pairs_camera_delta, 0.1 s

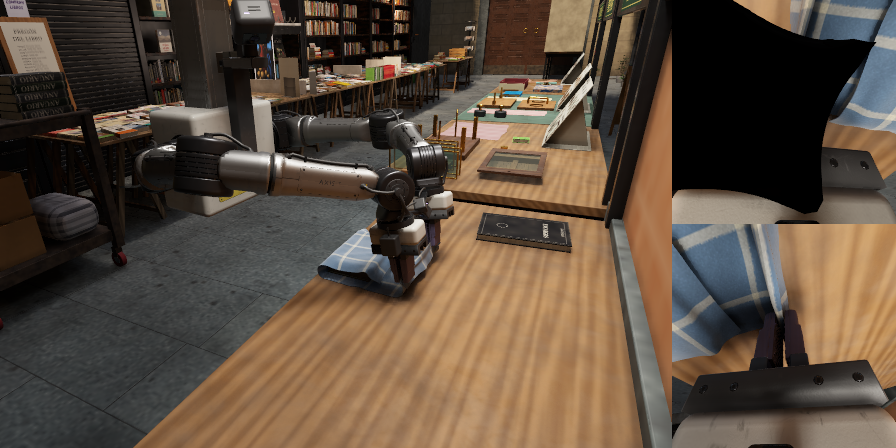R 133 96 835, 20 93 29, 84 -1 -54, 7. L 217 34 963, 13 98 17, -84 1 54, 3. Camera 472, -3 -92 -40

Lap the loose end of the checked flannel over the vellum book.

R: position x=-9 y=-8 z=+2 rotation rx=-2.3 ry=+1.5 rz=-3.3 grip=-2 | L: position x=-9 y=-7 z=+3 rotation rx=-1.9 ry=+1.0 rz=-3.3 grip=+2
